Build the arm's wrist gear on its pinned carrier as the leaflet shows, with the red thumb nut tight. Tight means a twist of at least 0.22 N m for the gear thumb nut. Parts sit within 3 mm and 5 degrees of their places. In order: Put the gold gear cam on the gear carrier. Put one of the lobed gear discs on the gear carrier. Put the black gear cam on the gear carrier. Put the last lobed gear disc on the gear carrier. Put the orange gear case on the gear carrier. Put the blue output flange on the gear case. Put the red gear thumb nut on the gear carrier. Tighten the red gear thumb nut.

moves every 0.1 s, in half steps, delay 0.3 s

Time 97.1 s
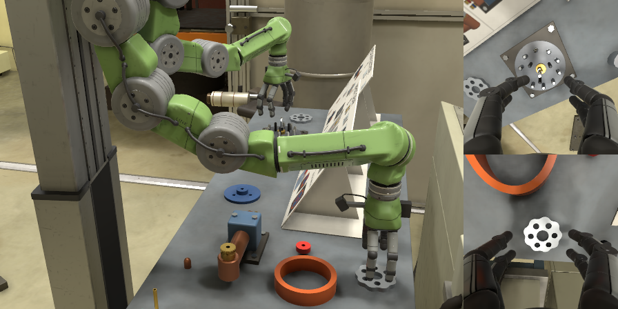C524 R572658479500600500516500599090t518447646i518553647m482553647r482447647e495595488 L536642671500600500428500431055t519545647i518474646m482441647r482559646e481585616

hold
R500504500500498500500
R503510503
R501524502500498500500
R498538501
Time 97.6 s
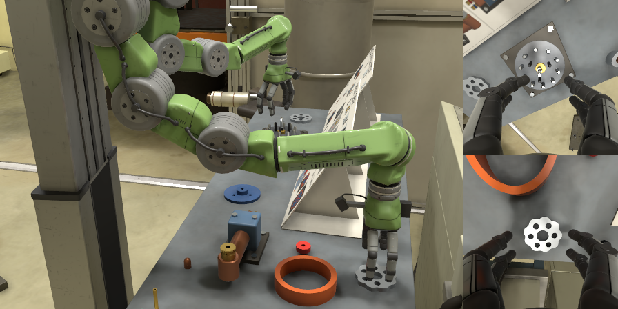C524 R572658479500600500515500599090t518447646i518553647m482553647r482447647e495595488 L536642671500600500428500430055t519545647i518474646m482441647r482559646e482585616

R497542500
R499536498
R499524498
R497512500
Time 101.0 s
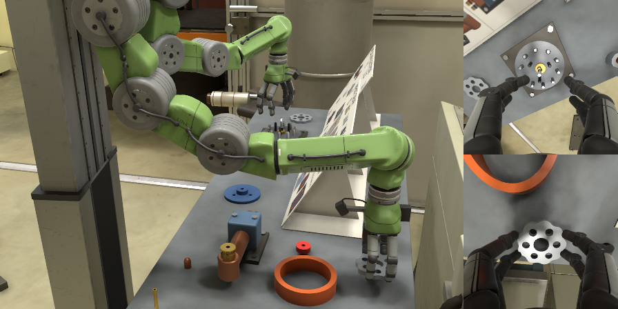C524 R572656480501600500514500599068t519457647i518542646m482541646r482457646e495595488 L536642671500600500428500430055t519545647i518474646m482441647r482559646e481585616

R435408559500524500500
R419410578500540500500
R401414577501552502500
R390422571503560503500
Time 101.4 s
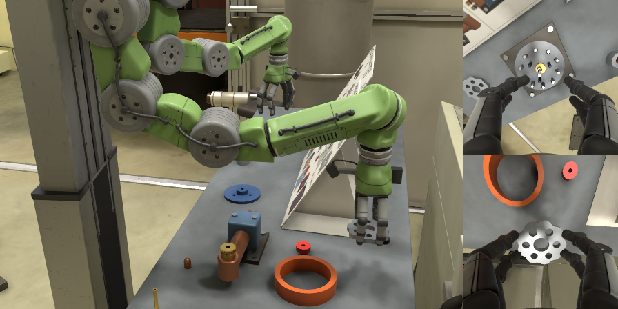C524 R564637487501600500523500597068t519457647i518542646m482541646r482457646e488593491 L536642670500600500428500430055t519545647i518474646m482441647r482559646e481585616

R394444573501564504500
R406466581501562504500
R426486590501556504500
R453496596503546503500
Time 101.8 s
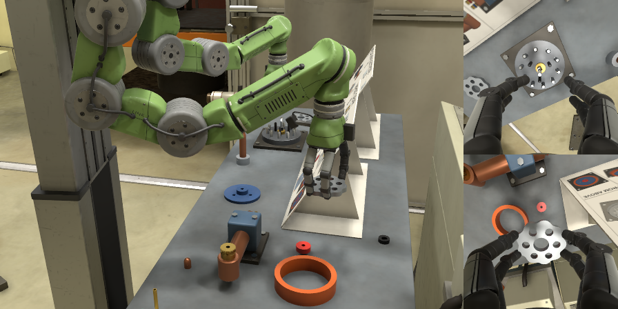C524 R542622504502600499560499580068t519457647i518542646m482541646r482457646e470588496 L536642671500600500428500430055t519545647i518474646m482441647r482559646e482585616

R479508590501532502500
R499516577501520502500e518506522
R508518553e520504517
R508514535503504500500e516502513
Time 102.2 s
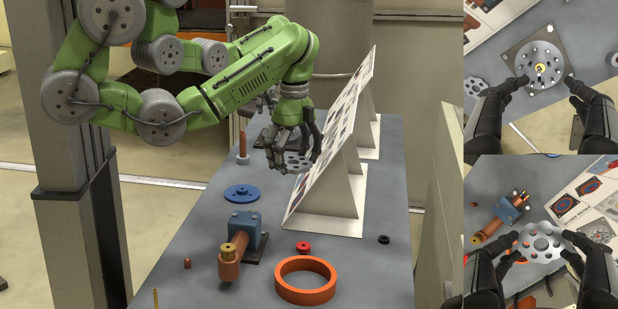C524 R532621523501600499583500556068t519457647i518541646m482541646r482457646e464586499 L536642671500600500428500430055t519545647i518474646m482441647r482559646e482585616

R504506517e508498506
R501500507e504496502
hold
hold
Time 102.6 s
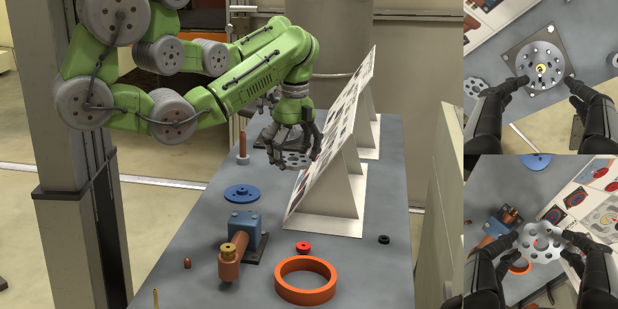C524 R534624532500600499586501552068t519457647i518541646m482541646r482457646e467587502 L536642671500600500428500430055t519545647i518474646m482441647r482559646e482585616

hold
hold
B499505505
B496513513
B493522522
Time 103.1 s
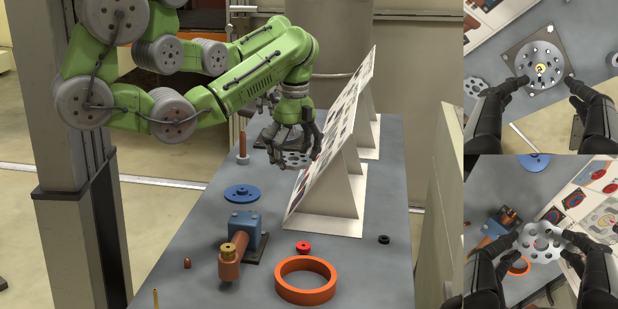C524 R534624532500600500586500552068t519457647i518541646m482541646r482457646e467586502 L536642671500600500428500430055t519545647i518474646m482441647r482559646e482585616

B491530530
B489537538
B486544545
B484550551
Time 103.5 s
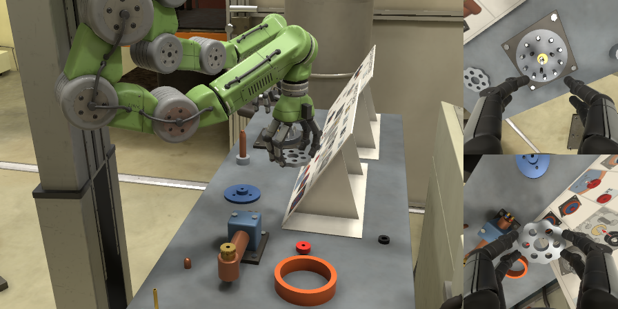C524 R534625542500600501583500556068t519457647i518541646m482541646r482457646e468586513 L529641680500600501431500427055t519545647i518474646m482441647r482559646e476585627

B482553555
B481555557
B481557558
B481557558
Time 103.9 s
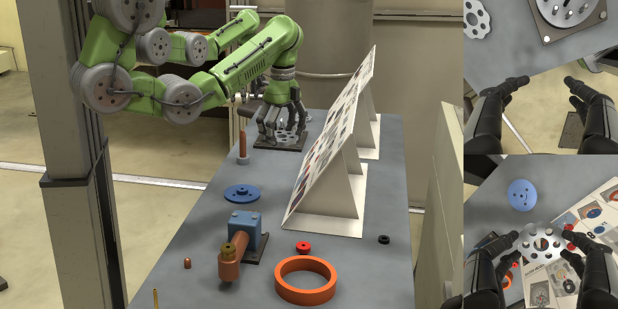C524 R528624577500600500575500567068t519457647i518541646m482541646r482457646e467586539 L505642713500600500442500418055t519545647i518474646m482441647r482559646e458585653

B482554557
B483551553
B485546548
Ri501479497m501479497r501523497 B487541541
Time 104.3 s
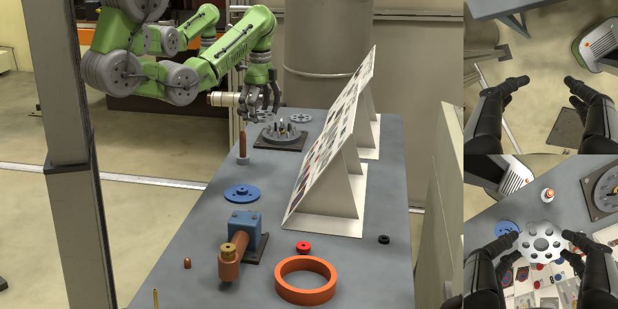C524 R515624618500600500562500578068t519457647i518541646m482541646r482457646e461586570 L468642748500600500457500410055t519545647i518474646m482441647r482559646e433585680

Ri501479497m501479497r501523497 B489533534
Ri501479497m501479497r501523497 B492525526
Ri501479497m501479497r501523497 B495517518
Ri501479497m501479497r501523496 B498508508
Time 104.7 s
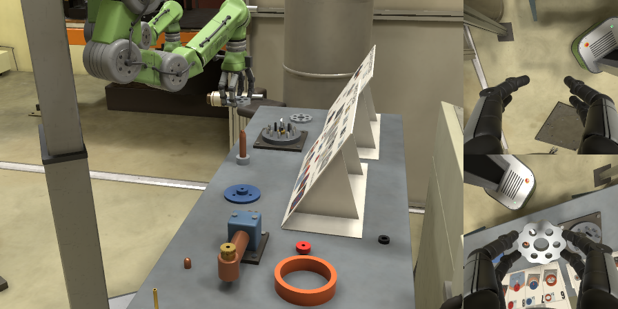C524 R499624648500600500551500586068t519457647i518542646m482541646r482458646e454586591 L436642771500600499469500405055t519545647i518474646m482441647r482559646e412585697

Ri501479497m501479497r501523496
Ri501479497m501479497r501523496
Ri501479497m501479497r501523497
Ri501479497m501479497r501523497
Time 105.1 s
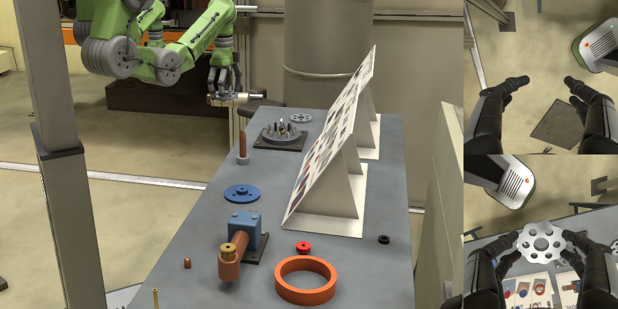C524 R493624657500600500547500588068t519457647i518542646m482541646r482458646e452586596 L424642777500600499474500404055t519545647i518474646m482441647r482559646e406585701

Ri501479497m501479497r501523496
Ri502479497m502479497r502523496
Ri502479497m502479497r502523496
Ri502479497m502479497r502523497
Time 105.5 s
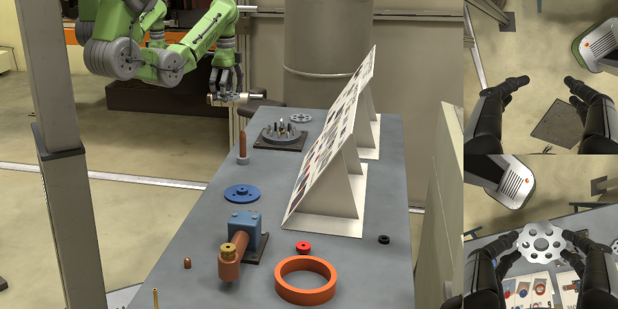C524 R494624656500600500547500588068t519457647i518542646m482541646r482458647e452586596 L425642776500600500474500404055t519545647i518474646m482441647r482559646e406585701

Ri502479497m502479497r502523497
Rt499513498i502479497m502479497r502523496
R500494497i502479497m502479497r502523496
R506486501i502479497m502479497r502523497
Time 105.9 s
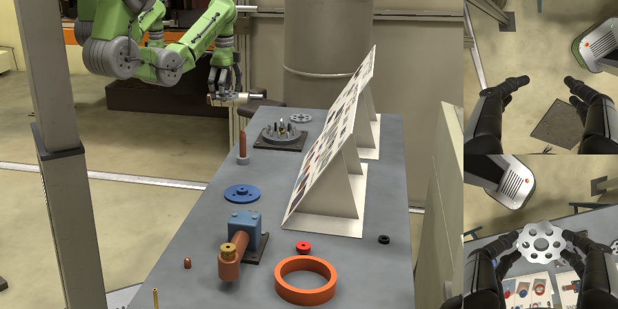C524 R494624656500600500547500588068t519457647i518542646m482541646r482458646e452586596 L425642776500600500474500404055t519545647i518474646m482441647r482559646e406585701

R519482505500496500500i502478497m502479497r502523497
R546486509500492500500i502478497m502479497r502523497
R575492515500490500500i502479497m502479497r502523497e544480534
R599498522502486499500i502479497m502479497r502523497e558474545
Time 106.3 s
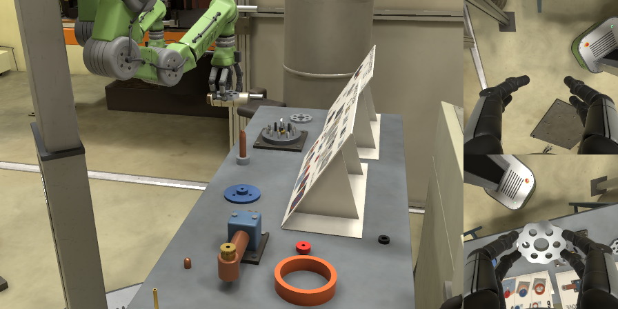C524 R495623656500600500547500588068t519457646i518542646m482541646r482458646e453585598 L425642776500600500474500404055t519545647i518474646m482441647r482559646e406585701

R611506525502482499500i502479497m502479497r502523497
R611526525502482499500i502479497m502479497r502523497
R604546522503484497500i502479497m502479497r502523497
R589564520503488497500i502478497m502479497r502523497
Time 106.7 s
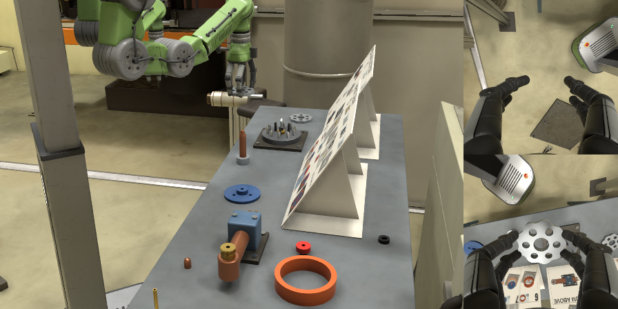C524 R512623661500600499539501592068t519457646i518541646m482541646r482458647e465580607 L425642776500600500474500404055t519545647i518474646m482441647r482559646e406585701

R571570514503490497500i502478497m502479497r502523497
R549572509502492496500i502478497m502479497r502523496
R531568506i502478497m502479497r502523496
R514556501503498497500i502478497m502479497r502523496
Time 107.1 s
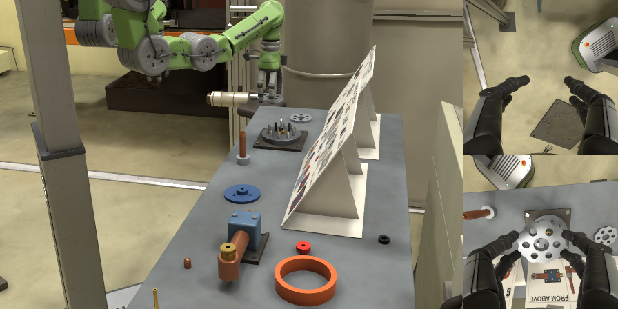C524 R533634666499600499529501596068t519457646i518542646m482541646r482458647e479581615 L425642776500600500474500404055t519545647i518474646m482441647r482559646e406585701

R504540499i502478497m502479497r502523497
R500522497i502478497m502479497r502523497
R500508497i502478497m502479497r502523497
Ri502478497m502479497r502523496
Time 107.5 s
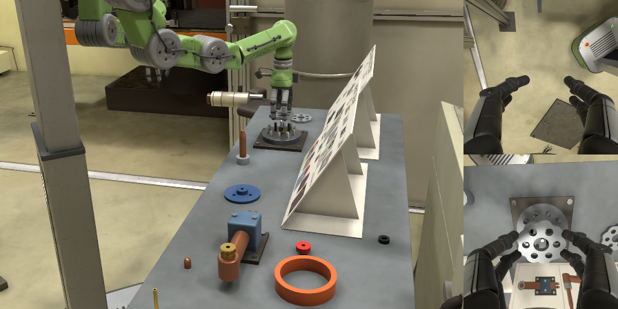C524 R540648667499600499526501597068t519457646i518542646m482541646r482458647e482584616 L425642776500600500474500404055t519545647i518474646m482441647r482559646e406585701

Ri502478497m502479497r502523496
Ri502478497m502479497r502523496
Ri502478497m502479497r502523497
Ri502478497m502479497r502523497
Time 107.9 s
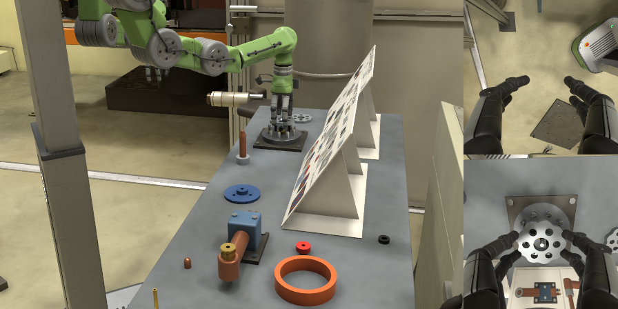C524 R540650667500600500526500597068t519457646i518542647m482541646r482458647e482585616 L425642776500600500474500404055t519545647i518474646m482441647r482559646e406585701

Ri502478497m502479497r502523497
R497496497i502478497m502479497r502523496
Ri502478497m502479497r502523496
R497496497i502478496m502479497r502523496
Ri502478497m502479497r502523497
Ri502478497m502479497r502523497
Ri502478496m502479497r502523496
Ri502478496m502479497r502523496
Ri502478497m502479497r502523496
Ri502479497m502479497r502523496
Ri502479497m502479497r502523496
Ri502478496m502479497r502523496
Ri502478497m502479497r502523497
Ri502478497m502479497r502523496
R497496497i502478497m502479497r502523496
R496498498502498499500i502478496m502479497r502523496
Ri502478496m502479497r502523496
R496502498502500499500i502478496m502479497r502523496
R497504497i502478497m502479497r502523496
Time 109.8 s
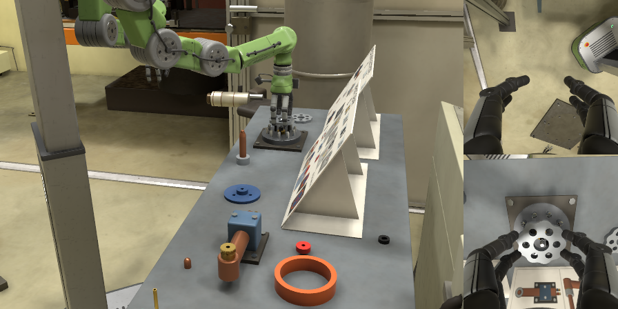C524 R539650667500600500525500597068t519457646i518542647m482541646r482458647e481585616 L425642776500600500474500404055t519545647i518474646m482441647r482559646e406585701

R499506496i502478497m502479497r502523496
R500504497t499513499i502478496m502479497r502523496
R500504497i502478496m502479497r502523496
R497506497i502478496m502479497r502523496
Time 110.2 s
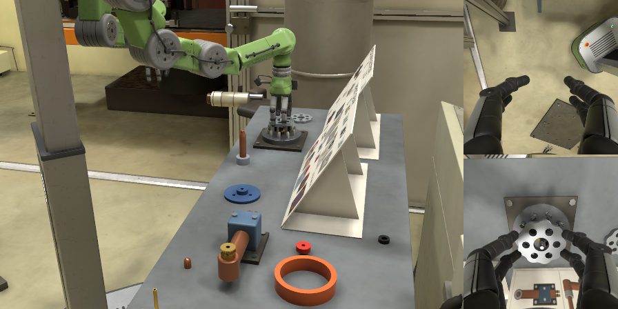C524 R539651667501600501525499597068t519457646i518541647m482541646r482458647e481586615 L425642776500600500474500404055t519545647i518474646m482441647r482559646e406585701

R499506496i502479496m502479497r502523496
R499506496i502479496m502479497r502523496
R499504496i502479496m502479497r502523496
R497504497i502479496m502479497r502523496
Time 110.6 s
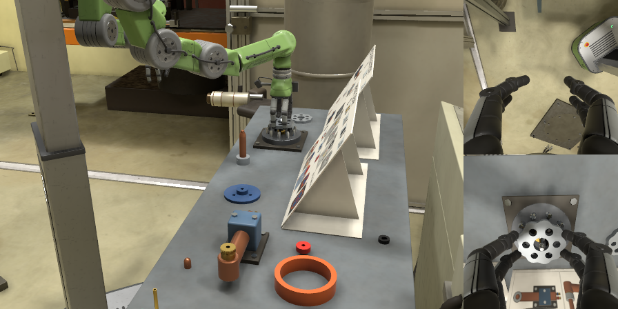C524 R539653667501600501525499597068t519457647i518541646m482541646r482458647e481587615 L425642776500600500474500404055t519545647i518474646m482441647r482559646e406585701

R499502498i502479496m502479497r502523496
R499500498i502479496m502479497r502523496
R499500498i502479497m502479497r502523496
R497500497i502479497m502479497r502523496
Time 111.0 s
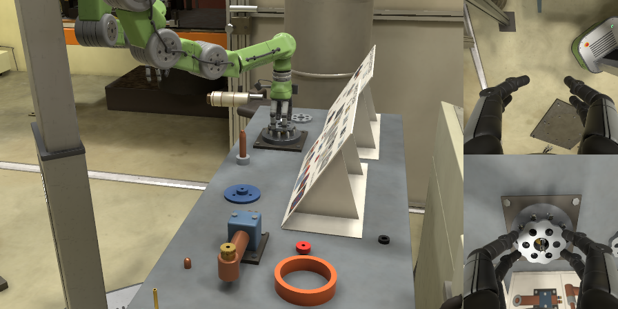C524 R539655667501600501525499597068t519457647i518541646m482541646r482458647e481587615 L425642776500600500474500404055t519545647i518474646m482441647r482559646e406585701

R497500497i502479496m502479497r502523496
Ri502479496m502479497r502523496
Ri502479497m502479497r502523496
Ri502479497m502479497r502523496
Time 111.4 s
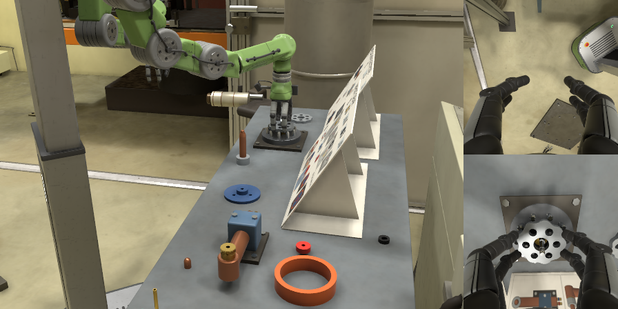C524 R539656667501600501525499597068t519457647i518541646m482541646r482458647e481587615 L425642776500600500474500404055t519545647i518474646m482441647r482559646e406585701

Ri502479497m502479497r502523496
Rt499511499i502482498m502482498r502520497
Rt500505500i501492500m501492500r501508500
Rt500499500i500501500m500501500r500499500
Rt500499500r500499500
R499498498t500498500i500501500m500501500r500499500
Rt500497500i500504500m500504500r500497500
R499500496t500491500i500510500m500510500r500491500
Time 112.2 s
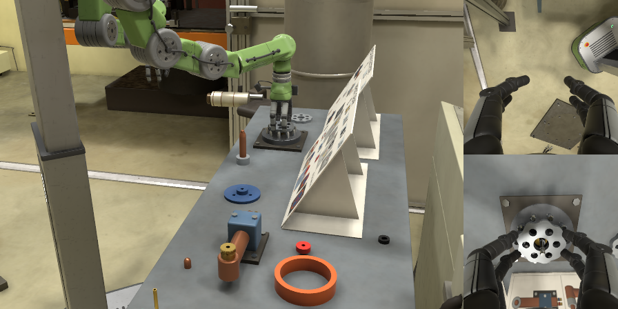C524 R539656667501600501525499597071t519456647i518543647m482543647r482456647e481587615 L425642776500600500474500404055t519545647i518474646m482441647r482559646e406585701

Rt500490500i500511500m500512500r500490500
Rt500493500
Ri500504500m500504500
hold
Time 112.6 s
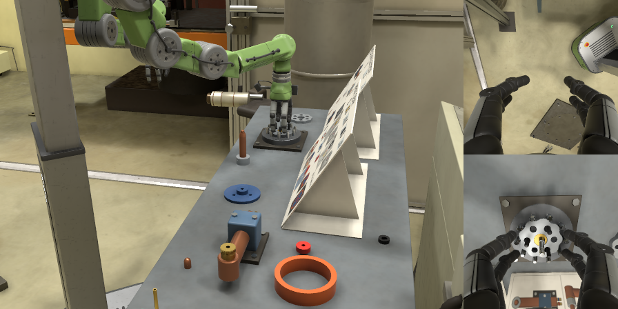C524 R539656667501600501525499597083t519450647i518549647m482549647r482451647e481587615 L425642776500600500474500404055t519545647i518474646m482441647r482559646e406585701

hold
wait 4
R499492498498500501500t500497500i500504500m500503500r500496500
R499480498t500495500i500506500m500505500r500494500
R496454498
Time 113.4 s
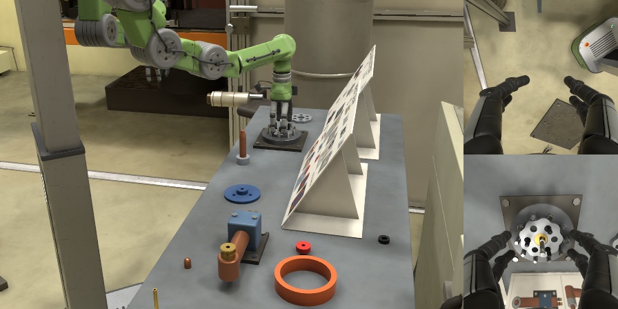C524 R539656667501600501525499597094t519445647i518554647m482555647r482446647e481587615 L425642776500600500474500404055t519545647i518474646m482441647r482559646e406585701

R491432495500496500500i500502500
R471416490500486500500
R446412485498472501500
R416416477498456501500
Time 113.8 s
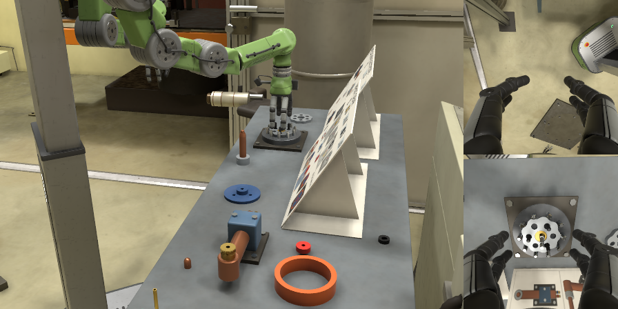C524 R539647667500600500524500597104t519440647i518560647m482559647r482440647e480585615 L425642776500600500474500404055t519545647i518474646m482441647r482559646e406585701

R392424470498444501500
R381450466498440501500
R382474468497440503500
R395492470497446503500
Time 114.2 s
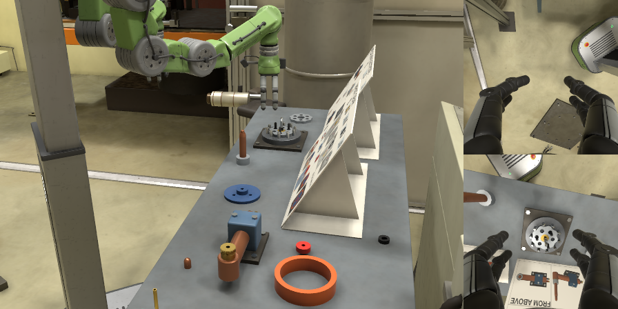C524 R523630663501600501495499600104t519440647i518560647m482559647r482440647e469584609 L425642776500600500474500404055t519545647i518474646m482441647r482559646e406585701

R413498476497454503500
R436504483497464503500
R456508487497476503500
R472512492500486503500
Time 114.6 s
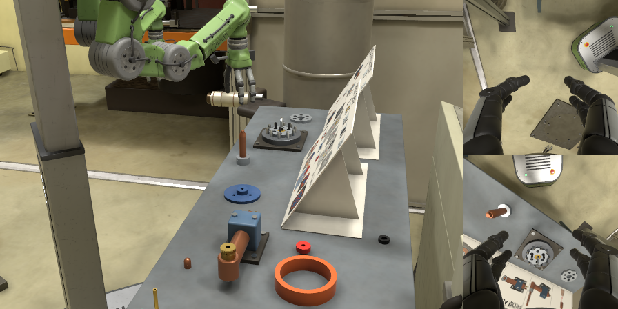C524 R501626658502600501457500590104t519440647i518560647m482559647r482440647e454584598 L425642776500600500474500404055t519545647i518474646m482441647r482559646e406585701

R486514493500494503500
hold
R497502497
hold
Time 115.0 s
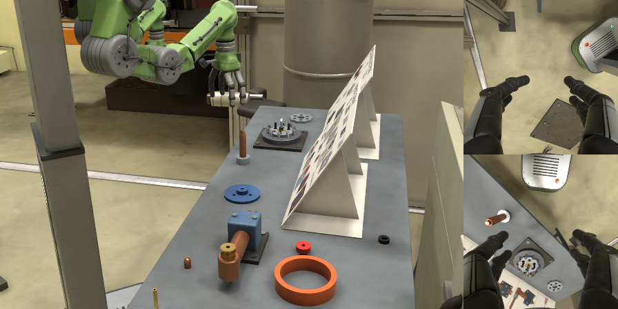C524 R494629656500600500447500585104t519440647i518560647m482559647r482440647e451585595 L425642776500600500474500404055t519545647i518474646m482441647r482559646e406585701

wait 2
B500495497
B500486493
B501476488
B501466483
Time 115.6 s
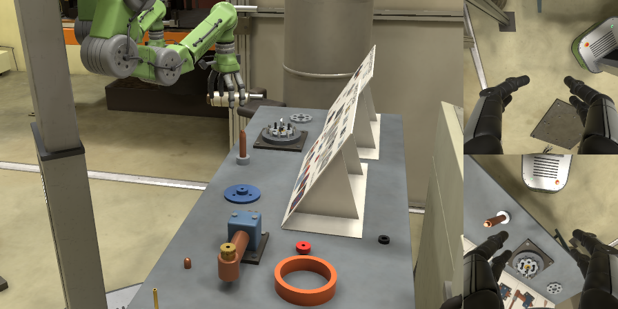C524 R494629656500600500447500585104t519440647i518560647m482559647r482440647e451585594 L425642776500600500474500404055t519545647i518474646m482441647r482559646e407585701

B501457478
B500450474
B500444470
B500438467
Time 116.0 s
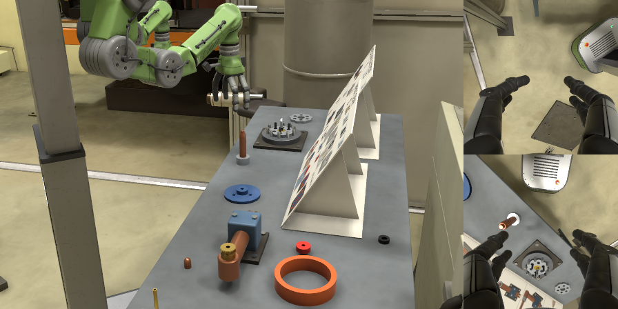C524 R500629643500600499450501587104t519440647i518560647m482559647r482440647e456585579 L436642765500600499470499405055t519545647i518474646m482441647r482559646e417585687

B500434466
B500432465
B500432464
B500433464
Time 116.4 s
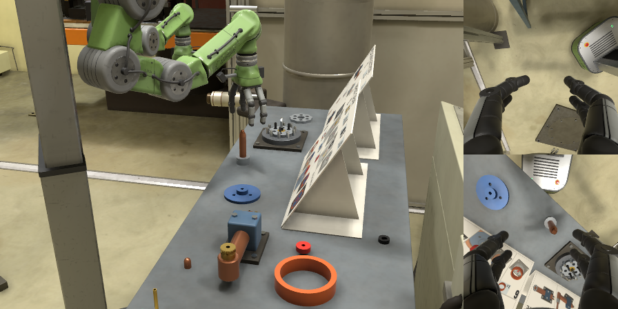C524 R513629610500600500458500591104t519440647i518560647m482559647r482440647e462585551 L460642738500600500461500408055t519545647i518474646m482441647r482559646e434585662

B500435466
B500439468
B501444471
B501451474
